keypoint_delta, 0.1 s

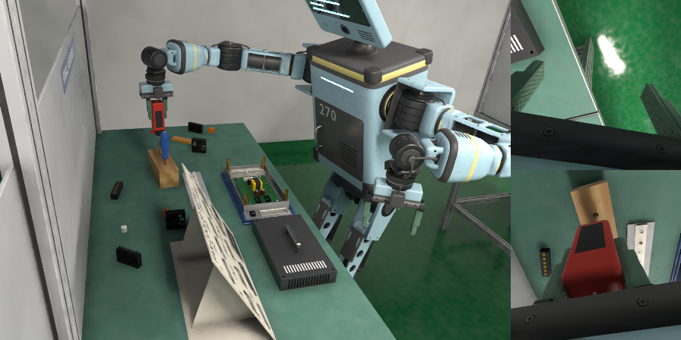R -325 577 1495, 1 100 -1, 92 0 40, 42. L 380 621 919, 0 100 -1, 97 0 -24, 110. Base. Camera 806, 3 46 89, 100 -6 0

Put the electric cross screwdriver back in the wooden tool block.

R500518499510500504492500496 L500500500 B500500500
